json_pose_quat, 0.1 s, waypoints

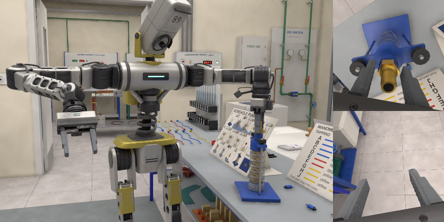R 454 -360 257, 72 1 -69, 1 -100 0, 65. L 404 309 259, 0 0 -100, -60 80 0, 41. Base. Camera 1283 -461 476, -91 40 -13, 40 92 1
{"right": {"position": [0.454, -0.360, 0.257], "rotation": [0.003, -0.920, -0.002, -0.391], "gripper": 0.065}, "left": {"position": [0.404, 0.309, 0.259], "rotation": [0.001, -0.317, 0.948, 0.000], "gripper": 0.041}, "base": [0.000, 0.000, 0.000]}

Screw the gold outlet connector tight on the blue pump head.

{"right": {"position": [0.453, -0.360, 0.257]}, "left": {"position": [0.403, 0.309, 0.258], "rotation": [0.001, -0.441, 0.898, 0.000]}}
